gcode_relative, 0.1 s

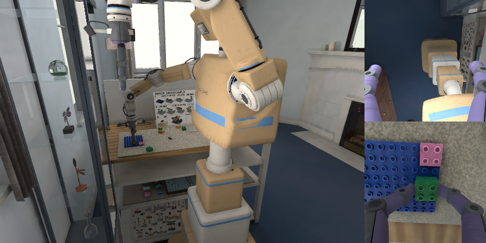R 397 -486 45, -1 0 -100, -3 100 0, 26, tips 0 -20 147, 0 22 148. L 397 182 545, 4 0 -100, 0 -100 0, 126, tips 0 75 146, 0 -74 147. Base. Camera 375 785 641, -22 -91 -35, -97 24 -1

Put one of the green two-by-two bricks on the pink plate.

T1 G91 G1 X0.0 Y2.5 Z0.0 A1.1 B0.0 C0.0 S10.3
